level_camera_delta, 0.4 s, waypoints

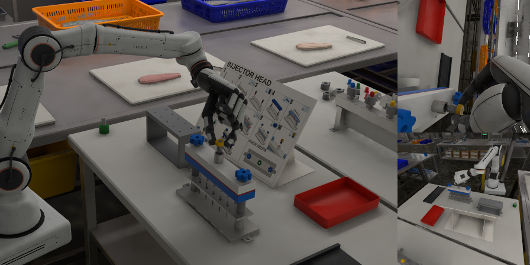R 87 729 1363, -14 66 -73, 98 -2 -21, 8, tips 22 45 176, 22 85 178, 9 64 89, -15 61 80, -31 59 72. Base. Camera 1811, 2 46 89, 100 -4 0

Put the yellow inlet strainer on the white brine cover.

R500504500500500500492t501511496i501489497m500500500r500500500l501500501 B500500500
